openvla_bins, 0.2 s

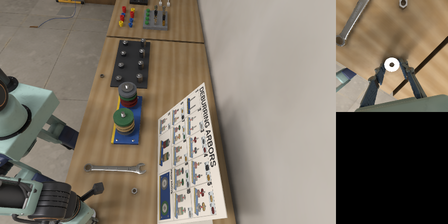R -267 341 633, -8 56 83, 81 52 -27, 47. Base. Camera 758, 9 -55 -83

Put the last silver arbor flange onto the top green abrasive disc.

132 112 109 127 131 132 66 128 128 128
